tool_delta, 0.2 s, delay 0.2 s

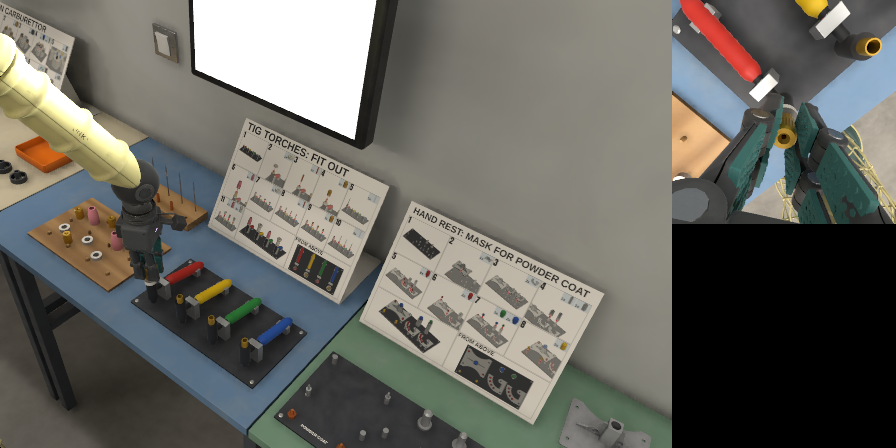R -309 910 882, 0 100 0, -10 0 -100, 14. Base. Camera 1026, 6 64 76, 100 -10 0

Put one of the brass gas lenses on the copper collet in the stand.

R500500500500500500515 B500500500
